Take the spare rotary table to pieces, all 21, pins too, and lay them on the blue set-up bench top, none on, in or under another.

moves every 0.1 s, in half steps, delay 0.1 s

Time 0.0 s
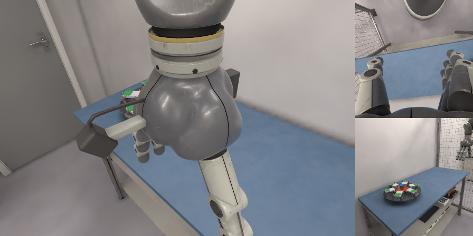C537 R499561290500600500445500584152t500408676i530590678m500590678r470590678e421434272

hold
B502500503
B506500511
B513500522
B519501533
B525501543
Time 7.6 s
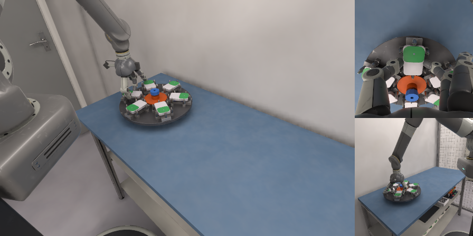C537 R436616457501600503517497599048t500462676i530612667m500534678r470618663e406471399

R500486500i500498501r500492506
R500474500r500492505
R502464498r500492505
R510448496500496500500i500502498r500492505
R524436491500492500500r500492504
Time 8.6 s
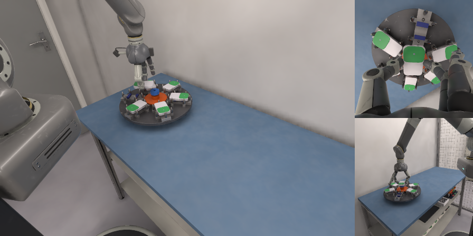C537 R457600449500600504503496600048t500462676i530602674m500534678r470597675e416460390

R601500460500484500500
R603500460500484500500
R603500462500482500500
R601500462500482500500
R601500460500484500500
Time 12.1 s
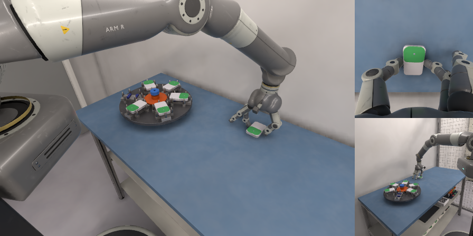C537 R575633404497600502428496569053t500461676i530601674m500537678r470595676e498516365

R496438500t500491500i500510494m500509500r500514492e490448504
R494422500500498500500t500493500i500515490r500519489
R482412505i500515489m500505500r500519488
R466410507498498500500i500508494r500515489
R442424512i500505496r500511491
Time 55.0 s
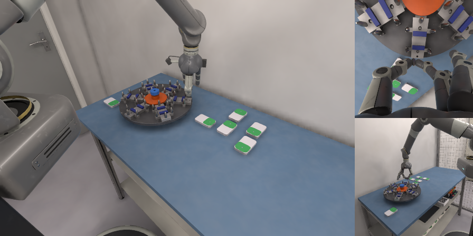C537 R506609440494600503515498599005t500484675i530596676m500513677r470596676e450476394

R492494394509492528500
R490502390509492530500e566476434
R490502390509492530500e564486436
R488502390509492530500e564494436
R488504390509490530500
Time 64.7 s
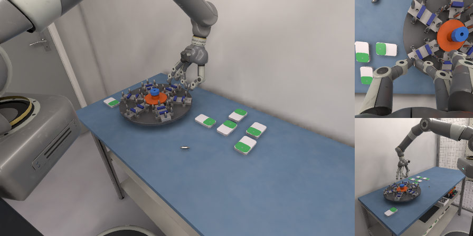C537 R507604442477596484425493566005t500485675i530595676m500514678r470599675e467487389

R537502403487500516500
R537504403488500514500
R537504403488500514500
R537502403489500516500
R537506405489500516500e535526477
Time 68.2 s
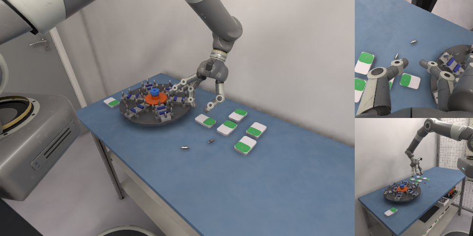C537 R514604406467585459412487545027t500474675i530624657m500525678r470624658e476487383

R433498584514478492500e449476528
R437498584514478492500
R435498584514480494500
R435498584516480493500
R433498582516478493500
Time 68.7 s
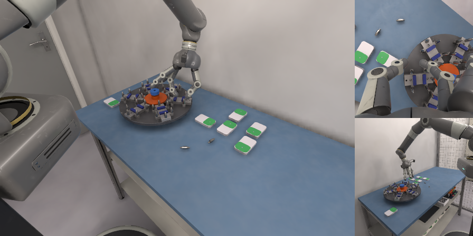C537 R496604430482592464403491524027t500474675i530624657m500525678r470624657e462482390

R435498582516476493500
R435498584516478495500
R435500582516478495500
R437500582516478495500
R437498582516478497500
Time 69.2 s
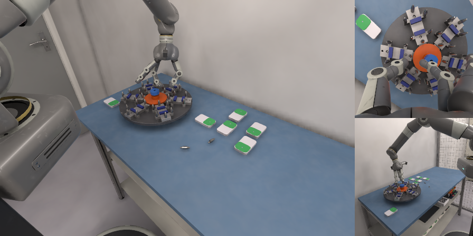C537 R478604454494597476400494502027t500474675i530624657m500525678r470624657e450480396

R437500582518478499500
R437500582518476499500
R439498582518476497500
R439502578516478499500
R444508572516480501500
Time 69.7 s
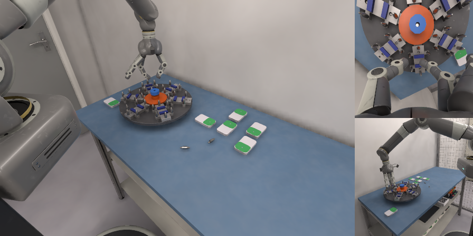C537 R460604478500600490402498479027t500474675i530624657m500525678r470624657e441485402

R460514555514484502500
R475520535510488500500
R489516516506494500500
hold
hold
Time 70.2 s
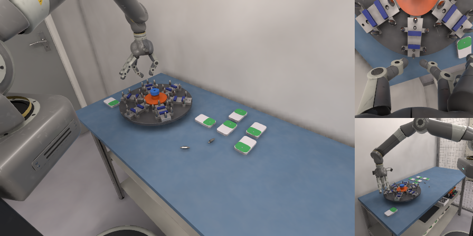C537 R450608491501600499406500466027t500474675i530624657m500525678r470624657e437491406

hold
hold
R500518502t500502501m500496500
R500534502t500504501m500495500
R500542500t500504500m500495500
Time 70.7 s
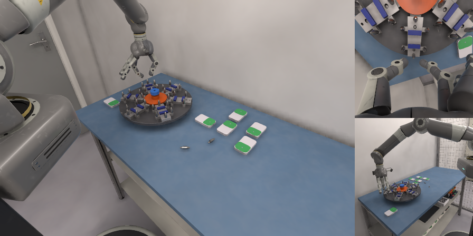C537 R450609491500600500406500466027t500474676i530624657m500524678r470624657e438492406

R500538500t500506500m500495500
R500526500t500506500m500495500
R500514500t500505500m500495500
R500508500t500505500m500495500
R500508498t500506500m500495500
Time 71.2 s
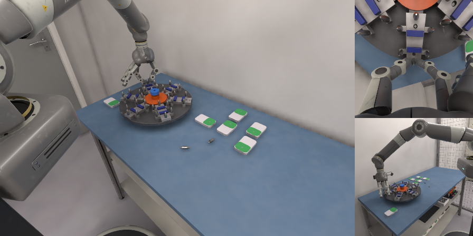C537 R450617492500600500406500466011t500481676i530624657m500516678r470624657e438498408

Rt500504499i500500501m500494498
Rt500511495i500498502m500481491r500496503
Rt500519490i500493506m500470483r500493506
Rt500521489i500493506m500467481r500492506
Rt500522490i500492506m500467482r500492506
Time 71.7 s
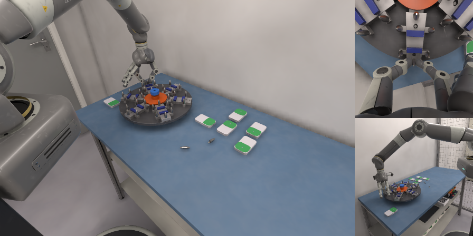C537 R450618492500600500406501466005t500484675i530620660m500513678r470620661e438498408

Rt500521490i500492506r500492506
Ri500492506r500492505
Ri500492505r500492505
R500498498i500492505r500492505
R500496498i500492505r500492505
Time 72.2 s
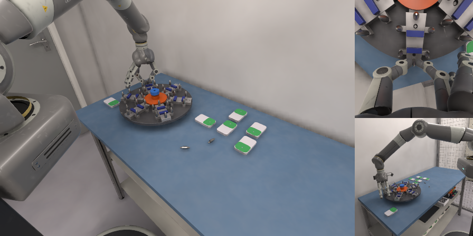C537 R450618492501600500406501466005t500485675i530610668m500513678r470608669e438498408

R502494500i500492505r500492505
R500490500i500492504r500493503
R500488500
R500488500
R500486500i500497501r500498501
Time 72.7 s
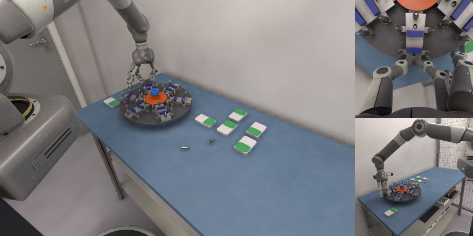C537 R450617491500600500406500466005t500485675i530598675m500513678r470597675e438497407

R500482500
R502480500
R502482500
hold
hold
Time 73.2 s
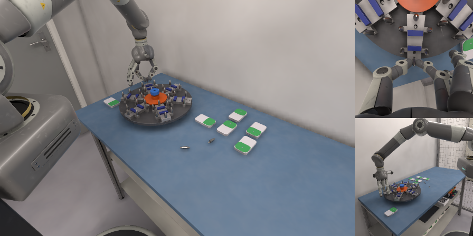C537 R450614491500600500406500466005t500485675i530595676m500513678r470595676e438495407

hold
hold
R500484500
R500466498498500500500
R505448484494502500500
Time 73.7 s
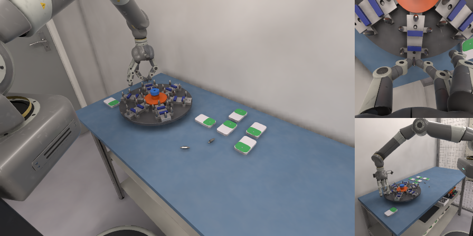C537 R450613491500600500406500466005t500485675i530595676m500513678r470595676e438494406

R513442466492504500500
R524454439490504498500
R533472417486504498500e507442470
R537486405486506500500e509448472
R539496403486506500500e515454469
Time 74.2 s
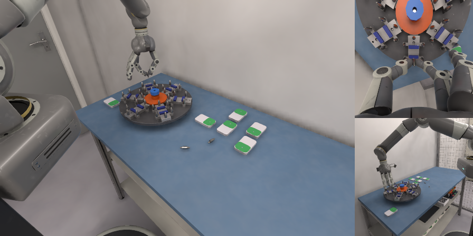C537 R455600478501600492405499468005t500485675i530595676m500513678r470595676e439481400

R541500403486506498500
R541502403486506498500
R539502403486504500500
R537500403484504501500
R539500403484506499500
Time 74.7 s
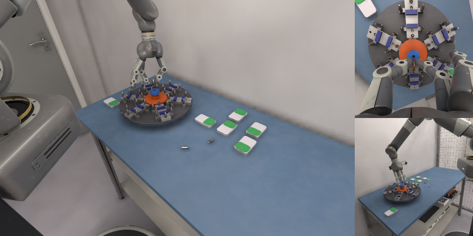C537 R466600451501598481404496474005t500485675i530595676m500513678r470595676e444469392

R539502403486506500500
R541500403486504500500
R541500405486504500500
R539502405486504500500
R539502403486504500500
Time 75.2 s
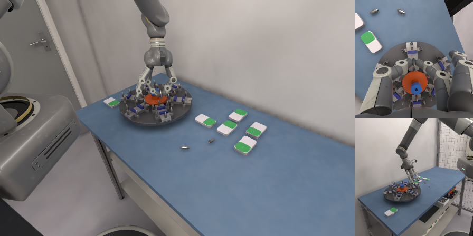C537 R477600423499595469403493479005t500485675i530595676m500513678r470595676e448462384

R537500403486506500500
R539500403486506500500
R539500405486504500500e512494488
R537500405486504500500
R539500405486504500500
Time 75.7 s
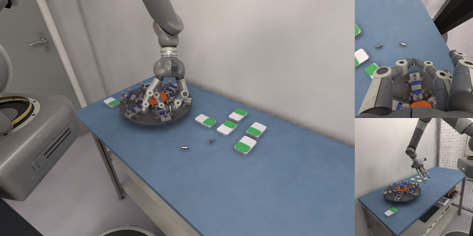C537 R487600396497591458402490485005t500485675i530595676m500513678r470595676e453459378

R541502405486504500500m500466481
R539502403486504500500
R537502405486504500500
R539502405488504502500
R537508407488504502500
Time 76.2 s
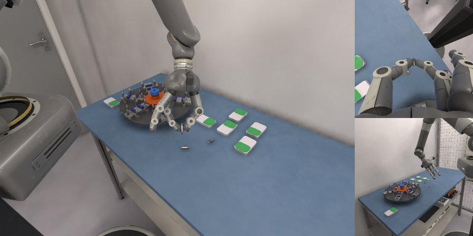C537 R499601366494584446401487490005t500485675i530595676m500513678r470595676e461459372

R533534417486502500500
R528564433486502500500
R520586455486504500500
R513596474488504500500
R506592488490502500500
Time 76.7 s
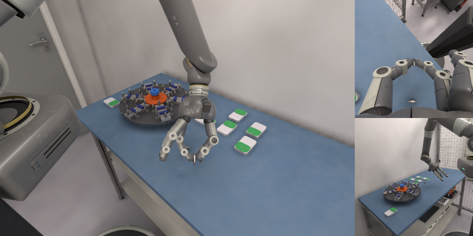C537 R507616347490576436401483496005t500485675i530595676m500513678r470595676e474477378

R500580496492502500500
R500556500
R500534502e504530512
R500518502502498500500e500516508
R498510500e500506502
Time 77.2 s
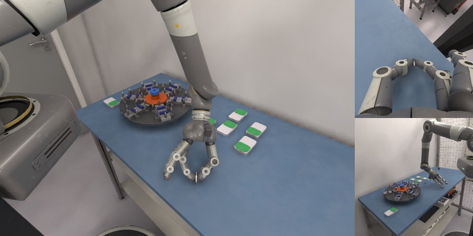C537 R507632345488573433402483499005t500485675i530595676m500513678r470595676e478491383

Re500502500
hold
R500500500
hold
Rt500515493m500474487
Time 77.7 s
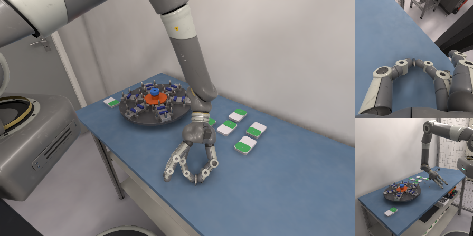C537 R507634345489573433402483498005t500485675i530595676m500513678r470595676e478492383

Rt500505498m500490496
R500498500t500499500m500501500
Rt500498500m500502500
Rt500497500m500503500
Rt500496500m500503500
